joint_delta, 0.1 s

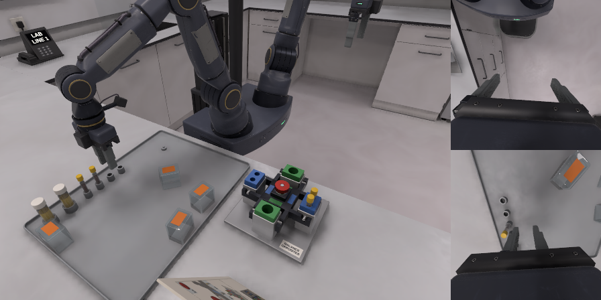R joints 101 4 -1 94 5 62 -18, -5 -608 1019, 0 0 -100, 100 9 0, 29. L joints -45 7 -13 85 -15 98 31, 355 125 1226, 0 0 -100, 0 100 0, 110. Torso joints 530. Base. Camera 584 -817 1471, -50 60 -62, 78 63 -2

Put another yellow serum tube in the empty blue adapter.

R589546541446509510450500 L500500500501500499500500 B500500500
